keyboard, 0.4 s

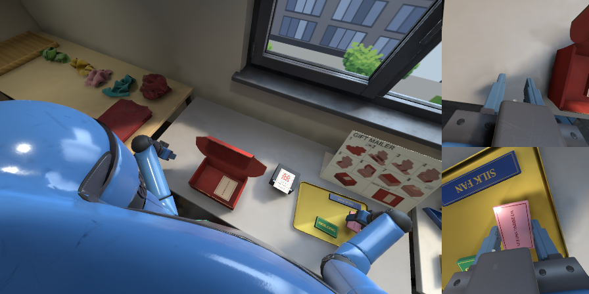R 633 856 119, 9 99 11, 82 -1 -57, 54. L -256 737 418, 18 93 33, 88 0 -48, 34. Base. Camera 1661, 0 85 53, 100 0 0

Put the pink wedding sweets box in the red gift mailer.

R> a35 r28 w3 q2 x5
